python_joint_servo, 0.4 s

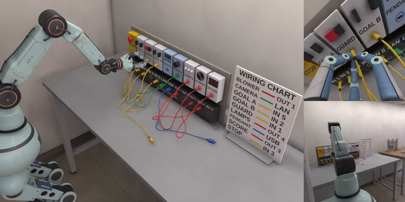R joints 1 31 108 -2 -47 156, 693 -10 184, 98 0 -21, -19 -43 -88, 9, tips 0 -13 146, 12 6 147, -9 5 147. Torso joints 230. Base. Camera -138 -1333 1044, 45 67 -59, 83 -56 -1
arm.servo_j([0.023, 0.538, 1.892, -0.036, -0.820, 2.719])
arm.gripper.move(0.009)
arm.move_thumb(0.000, -0.013, 0.146)
arm.move_index(0.012, 0.006, 0.147)
arm.move_middle(-0.009, 0.005, 0.147)
torso.move(0.230)
base.move(0.000, 0.000, 0.000)

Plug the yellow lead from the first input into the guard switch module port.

arm.servo_j([0.020, 0.562, 1.840, -0.032, -0.792, 2.717])
arm.gripper.move(0.000)
arm.move_thumb(0.000, -0.006, 0.144)
arm.move_index(0.002, 0.001, 0.142)
arm.move_middle(-0.003, 0.001, 0.142)
